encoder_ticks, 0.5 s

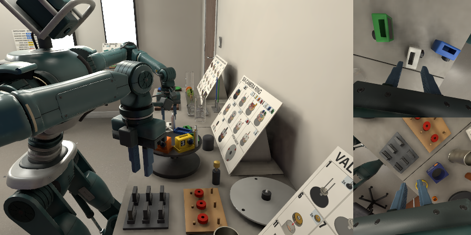R joints 121 76 -110 125 -78 94 -12, 346 -314 198, 0 0 -100, 87 -50 0, 24. L joints 106 65 -119 116 -90 74 -37, 396 295 78, 0 0 -100, -100 -6 0, 42. Torso joints 411. Base. Camera 424 -774 505, 1 93 -37, 100 -2 -2
3429,2911,797,3472,1163,3122,1915,24,3254,2789,695,3372,1023,2891,1627,42,411,0,0,2048

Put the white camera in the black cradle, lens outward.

3429,2911,797,3471,1163,3122,1915,24,3225,2781,687,3362,999,2863,1632,42,411,0,0,2048
